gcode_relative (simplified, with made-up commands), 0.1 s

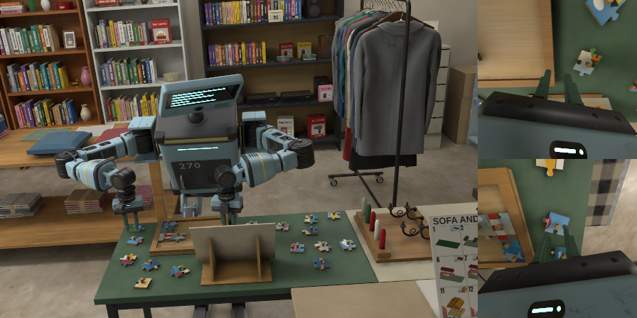R 430 -256 72, -1 1 -100, 20 -98 -1, 26. L 475 127 78, 0 0 -100, 23 97 0, 26. Base. Camera 1976 233 962, -93 -3 -38, -1 100 -6

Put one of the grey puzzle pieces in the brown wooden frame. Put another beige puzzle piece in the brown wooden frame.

T2 G91 G1 X4.3 Y26.3 Z0.4 A-0.1 B0.0 C-6.8 S25.5
